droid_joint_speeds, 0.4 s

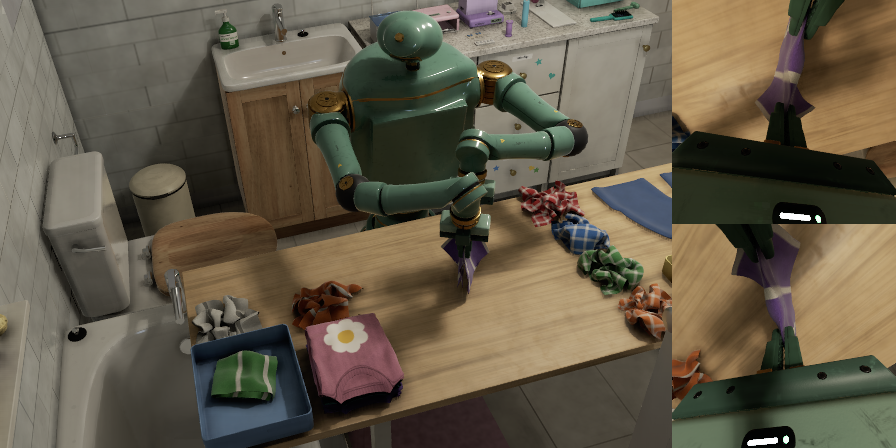R joints 90 7 -62 66 133 -140 -40, 563 -33 138, -16 10 -98, 50 86 1, 5. L joints 96 19 -77 107 119 -120 96, 475 17 142, 16 -8 -98, -50 -86 -1, 3. Torso joints 238. Base. Camera 1736 -584 1243, -77 16 -62, 26 96 -7

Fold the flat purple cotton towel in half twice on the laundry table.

[0.04, 0.11, -0.01, 0.06, -0.11, 0.21, 0.36, 0.96, -0.11, 0.01, 0.23, -0.21, 0.04, -0.14, -0.75, 0.96, 0.002, 0.000, 0.000, 0.000]
